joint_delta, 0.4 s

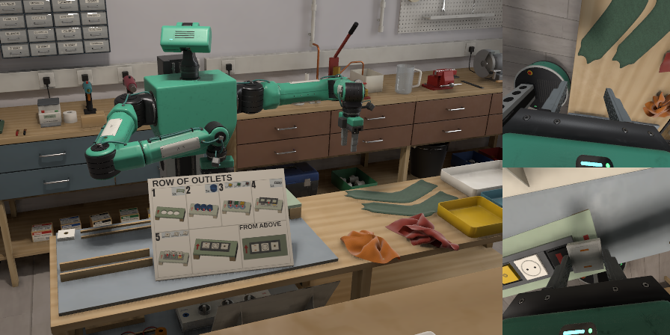R joints 83 27 -81 116 86 -98 100, 467 -48 137, 1 -1 -100, -20 -98 1, 54. L joints 85 88 -71 115 -84 102 -67, 437 502 212, 1 -1 -100, 100 -8 1, 64. Torso joints 597. Base. Camera 2071 -631 942, -84 37 -39, 41 91 0

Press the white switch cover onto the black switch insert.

R494417490452484509463489 L500500500501500501502500 B500500500
